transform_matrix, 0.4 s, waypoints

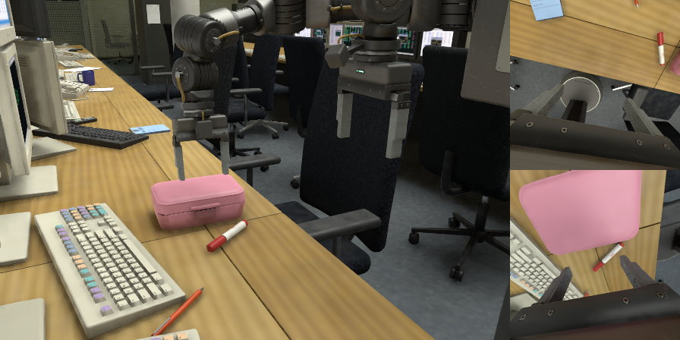R 617 -401 136, 1 17 -99, -100 6 0, 88. L 451 -76 275, 0 0 -100, 0 -100 0, 110. Camera 883 428 461, -40 -85 -35, -90 43 0
right matrix: -0.060 -0.998 0.012 0.617 -0.984 0.061 0.169 -0.401 -0.169 -0.001 -0.986 0.136; gripper: 0.088
left matrix: 1.000 0.000 0.000 0.451 0.000 -1.000 0.001 -0.076 0.000 -0.001 -1.000 0.275; gripper: 0.110

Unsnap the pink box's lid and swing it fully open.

right matrix: -0.061 -0.998 0.012 0.618 -0.984 0.062 0.168 -0.398 -0.168 -0.001 -0.986 0.060
left matrix: 1.000 0.001 0.000 0.451 0.001 -1.000 0.001 -0.076 0.000 -0.001 -1.000 0.275
